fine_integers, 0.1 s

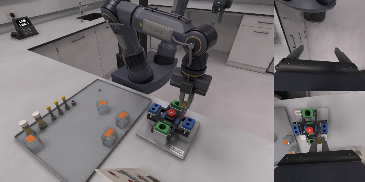R 455 -404 1094, -1 0 -100, 99 11 -1, 14. L 356 125 1226, 0 0 -100, 0 100 0, 110. Base. Camera 584 -817 1471, -50 60 -62, 78 63 -2
45512,-40392,109408,-20868,-23350,55,1432,35636,12451,122556,1,-31398,-17,11000,0,0,0

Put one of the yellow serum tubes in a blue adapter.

47704,-39690,108564,-21197,-23198,3,1002,35597,12474,122551,0,-31404,-20,11000,-7,-5,-1
